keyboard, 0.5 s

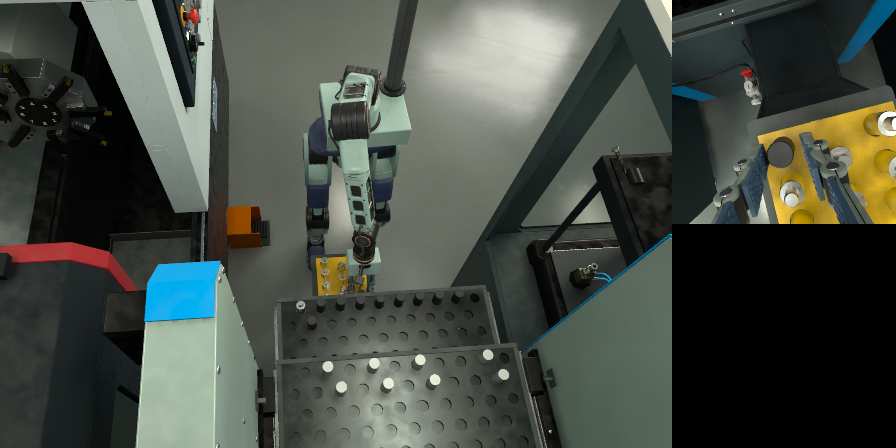R 143 1663 635, 2 97 -26, -100 0 -9, 38. Base. Camera 1723, 3 88 47, 100 -4 0

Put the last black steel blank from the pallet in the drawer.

> d2 f1 x24
